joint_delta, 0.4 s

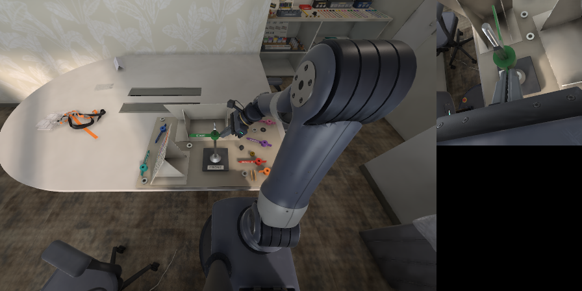R joints 2 24 105 47 62 61, 423 130 257, 0 64 -77, 100 0 1, 2. Torso joints 505. Base. Head 0 56. Camera 12 153 778, 56 0 -83, 0 -100 0

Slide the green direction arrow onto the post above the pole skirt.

R500513506508487485499 B500500500
